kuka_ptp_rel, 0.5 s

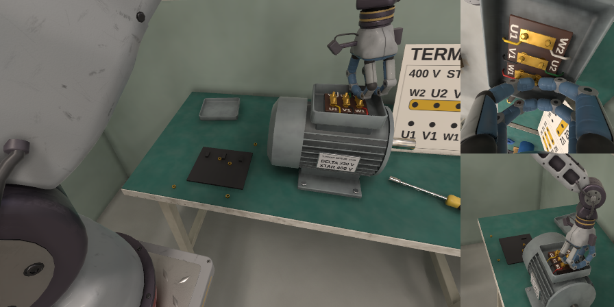R joints 31 45 82 -14 55 -39, 790 -373 227, -12 -16 -98, 95 27 -16, 4, tips 18 -11 131, 18 10 130, -18 6 129, -18 -6 130. Torso joints 455. Base. Camera 225 -214 535, 70 23 -68, 25 -96 -7

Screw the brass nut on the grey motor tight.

PTP_REL {A1 0.63, A2 1.56, A3 -3.05, A4 1.58, A5 5.21, A6 17.81}
GRIP(0.0)
